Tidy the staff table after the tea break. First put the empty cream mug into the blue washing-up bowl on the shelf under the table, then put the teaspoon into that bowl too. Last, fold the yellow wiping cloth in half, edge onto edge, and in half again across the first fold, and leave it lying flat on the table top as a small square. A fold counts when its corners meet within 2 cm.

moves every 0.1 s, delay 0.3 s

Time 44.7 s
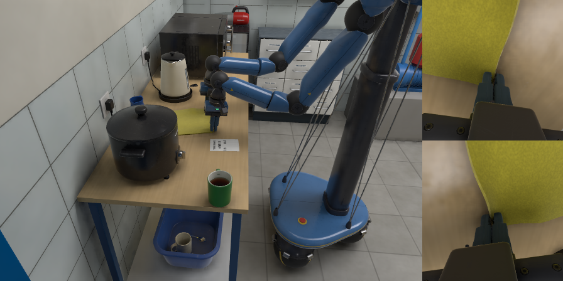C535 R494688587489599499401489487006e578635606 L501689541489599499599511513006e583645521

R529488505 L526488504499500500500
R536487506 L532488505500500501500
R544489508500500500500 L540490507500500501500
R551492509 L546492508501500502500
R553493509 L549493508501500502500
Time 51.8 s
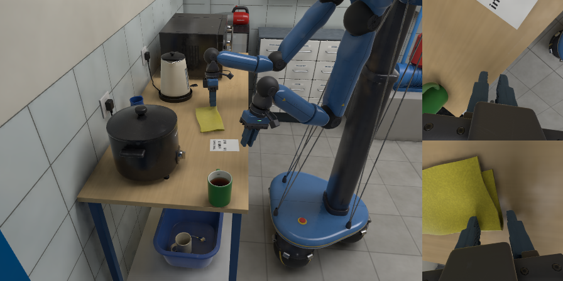C535 R501685591502598479494521598041e579637613 L530670486475596493590526534016e612653509

hold
R500500500500500500460
hold
hold
hold
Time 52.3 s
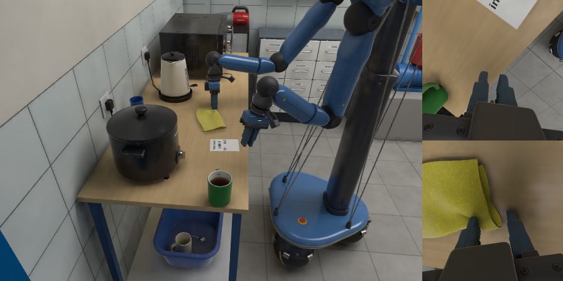C535 R503689592502598479494521598041e581638613 L531670486475596493590526534016e612653509

hold
hold
hold
hold
hold
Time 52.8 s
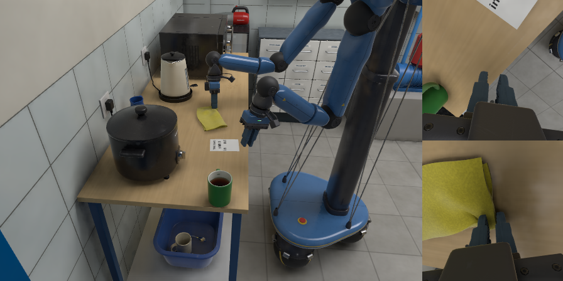C535 R502688592501598479493521598011e581638613 L531670486475596493590526534016e612653509

hold
R499494498502497500500
R496485495504494500500
R495479492506492501500
R495476489508491504500
R497473483508491508500
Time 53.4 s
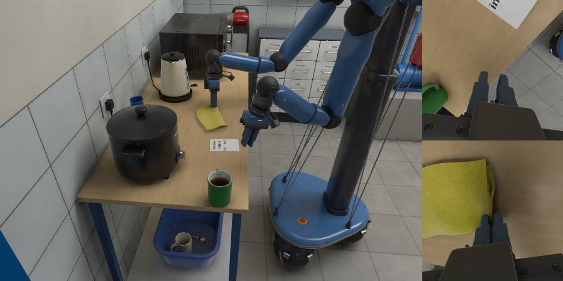C535 R502685591501598480490520598005e580638613 L531670486475596493590526534016e612653509

R500474478508493511500
R504478472510495511500
R506483467512497509500
R507492464513499506500
R509500464514501505500
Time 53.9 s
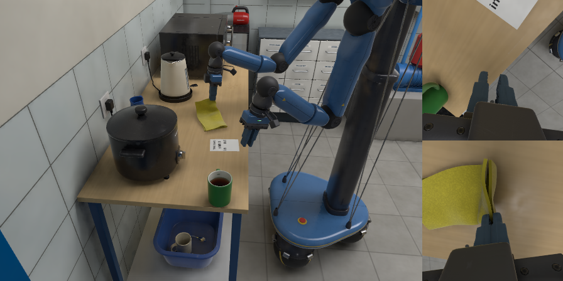C535 R500672582490599495475503597003e580636606 L531670486475596493590526534016e612653509

R509508467514502504500
R509513471513502504500
R507512477510501504500
R505508484507501502500
R503504492504501501500
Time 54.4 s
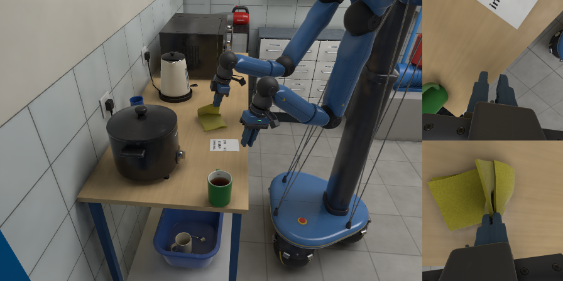C535 R505671563480596520476475594003e583635592 L531670485475596493590526534016e612653509

R501501498 L500500500
hold
hold
hold
hold
R502502497501496501500
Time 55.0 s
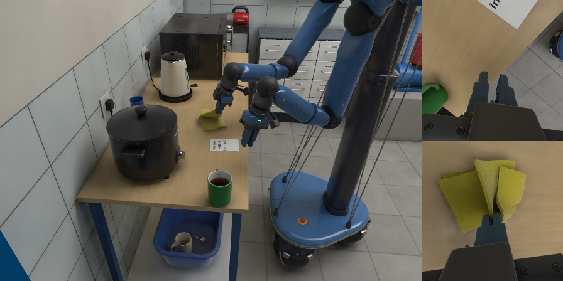C535 R506675557477593529478466591003e584633585 L531670485475596493590526534016e612653509

R503504493501492503500
R504505490502489505500
R506506488503487505500
R506507487503486505500
R505508488502488505500
R504510488501492503500
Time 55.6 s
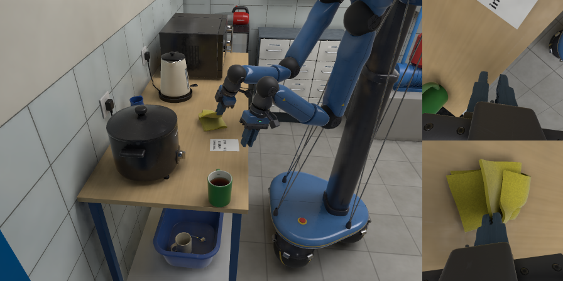C535 R507676554471591528470463588003e588635585 L531670485475596493590526534016e612653509

R504511490
R502507493500499501500
hold
R501500500500499500500
hold
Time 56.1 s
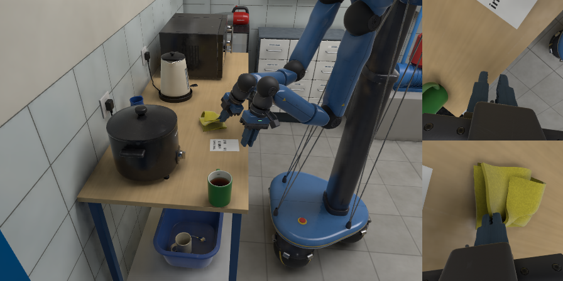C535 R510681548460588525458458580003e593638585 L531670485475596493590526534016e612653509

hold
hold
R500500500500500500514
hold
hold
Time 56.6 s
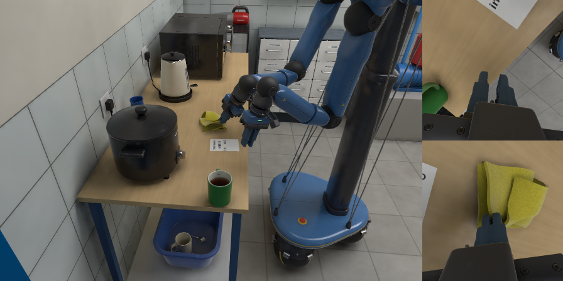C535 R510682547459588525458458580003e594639585 L531670485475596493590526534016e612653509

hold
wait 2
R500498500500500499500
R502489497498500497500
R504480493496500495500
R501474496495502492500
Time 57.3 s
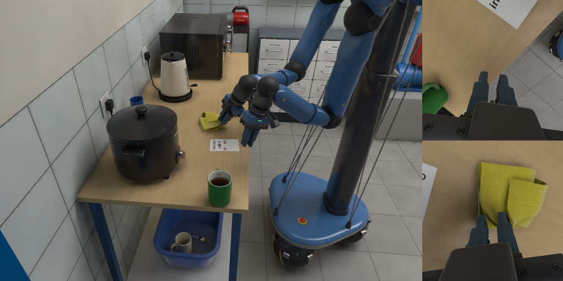C535 R510682547459588525458458580017e594639585 L531670485475596493590526534016e612653509

R497473503494505489483
R490478514494507489500
R484487525495509489500
R481496533497509490500
R479500537498508493500
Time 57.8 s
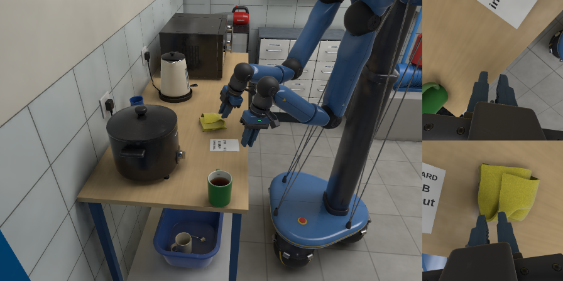C535 R511671546471594519456469585017e588635584 L531670485475596493590526534016e612653509

R478502539498508494500
R479502537498508494500
R484501529498506496500
R489501520499504497500
R494501510
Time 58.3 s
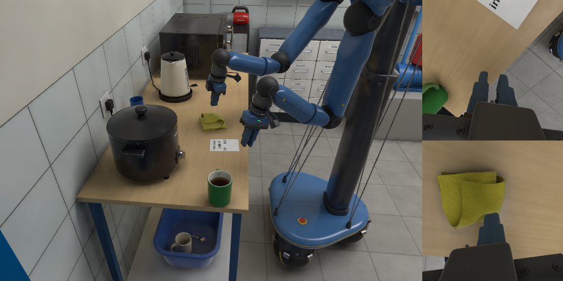C535 R500669564490598516466482592000e576629590 L531670485475596493590526534016e612653509

R499500502500501500500
hold
R500499500
R499501501
R497511502496502499500
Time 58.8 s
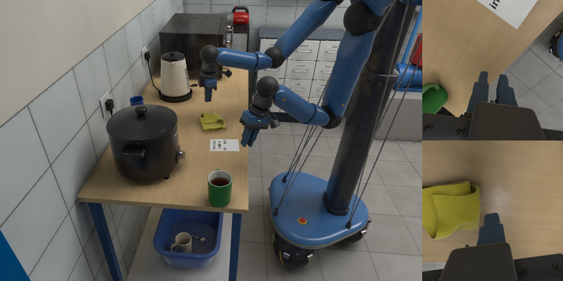C535 R495669573496599514472485595000e570626594 L531670485475596493590526534016e612653509

R494522503493505498500
R493529504491506498500
R493529502491506498500
R497522494494504499500
R500511487
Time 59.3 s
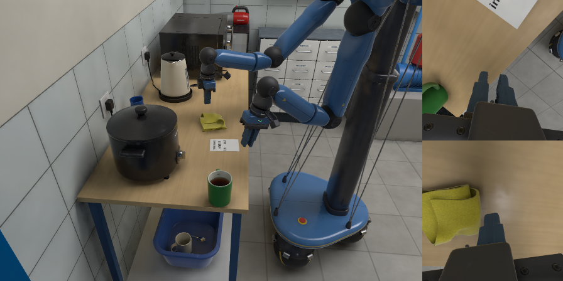C535 R494674574498600509476491597000e569625596 L531670485475596493590526534016e612653509

R502504483
R502501482
R502500483
R501500484
R501501485
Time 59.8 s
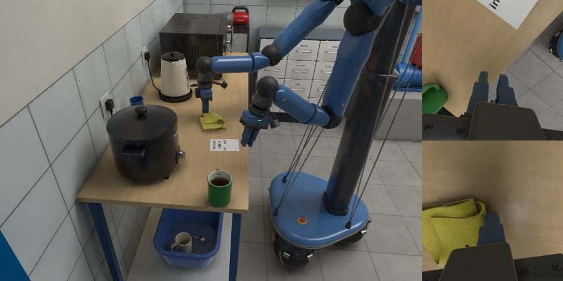C535 R492684570500600500481500598000e567624596 L531670485475596493590526534016e612653509

R501502485
R501501486
R501501486
R501501492
hold
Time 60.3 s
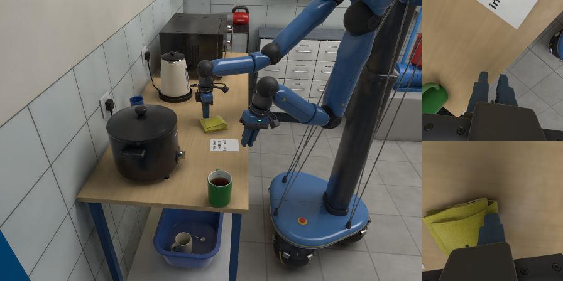C535 R493685561500600500481500598000e566620591 L531670485475596493590526534016e612653509

hold
hold
hold
R501489498
R502477496500500500540
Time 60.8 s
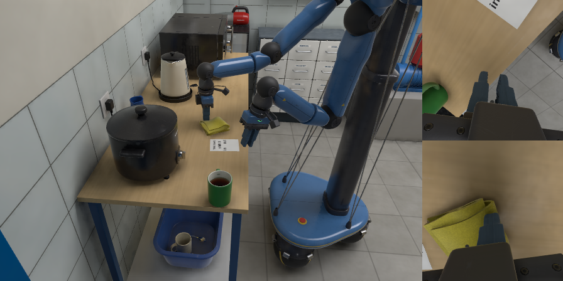C535 R493685557500600500481500598000e566619589 L531670485475596493590526534016e612653509

R503467491
R505463486
R506466485
R505474488
R503486494
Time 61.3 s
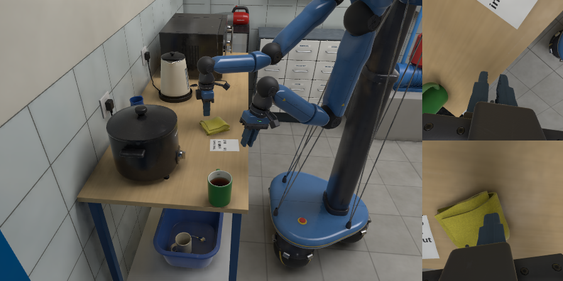C535 R494677555500600500481500598005e566619589 L531670485475596493590526534016e612653509

R501495498
hold
hold
R506495506498500503540 L501496499499500502540
R513490511496500507540 L502492497499500503540
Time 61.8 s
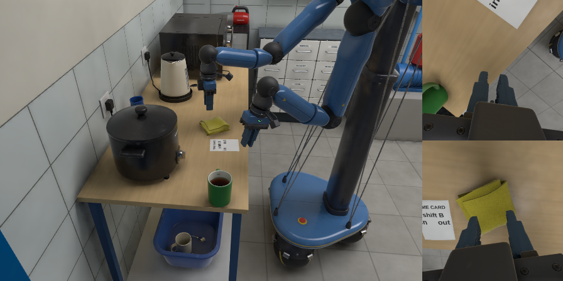C535 R496665550500600500481500598040e566617586 L531670485475596493590526534016e612653509

R519486516495500510540 L504488497499500504540
R522482520495500512540 L505485497499500504540
R524480521494500513536 L505485496498500504540
R524480521494500513500 L504486495498500504540
R520483518495500511500 L503488496499500504540
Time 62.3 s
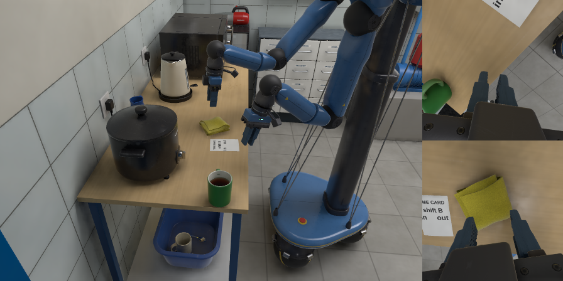C535 R500661554490599495481503598058e574628591 L531667484471595491589530534016e613653509

R515488513497500508500 L502491497499500503540
R509493507498500504500
L500499499
hold
hold
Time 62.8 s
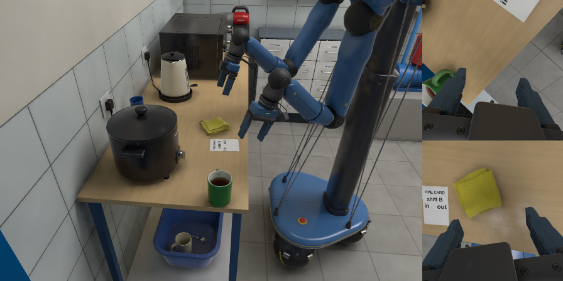C535 R512651564469594486480508598094e590641600 L533660482464593489587538533083e615653510

hold
hold
hold
hold
hold
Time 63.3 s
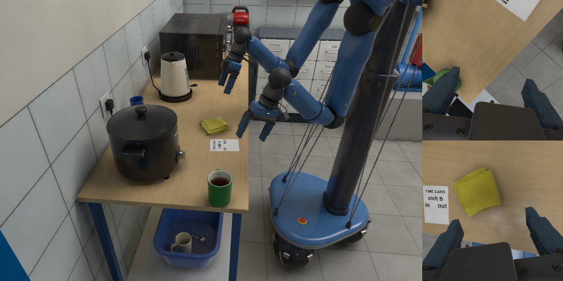C535 R512651565468594485480509598094e591642600 L533660482464593489587538533094e615653510

hold
hold
hold
hold
hold
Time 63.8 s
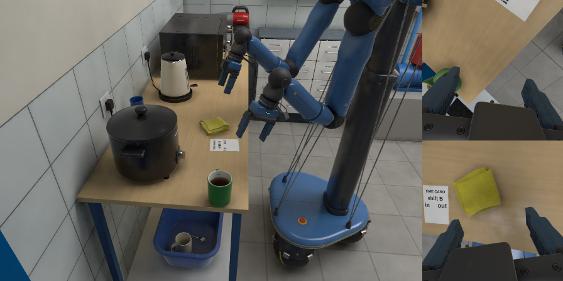C535 R512651565468594485480509598094e591642600 L533660482464593489587538533094e615653510

hold
hold
hold
hold
hold
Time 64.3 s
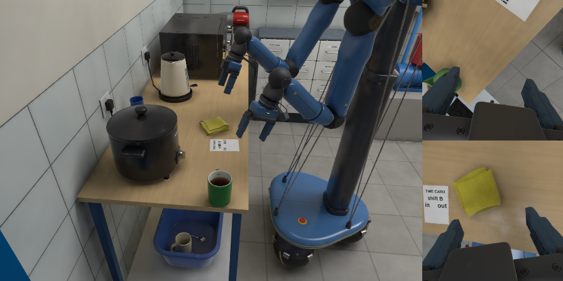C535 R512651565468594485480509598094e591642600 L533660482464593489587538533094e615653510

done
